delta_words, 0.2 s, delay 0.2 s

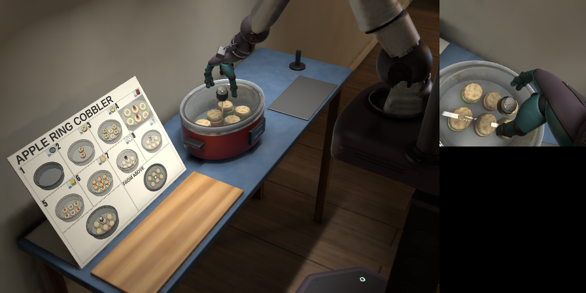R -5 716 1266, 3 100 -1, -73 2 68, 81, tips 15 -1 125, 23 95 126, 7 94 126, -10 41 60, -22 40 55. Base. Camera 890, -1 59 81, 100 2 0

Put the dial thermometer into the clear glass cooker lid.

R right 0 open 15t500489498i500510498m500512499r500498504l500500505
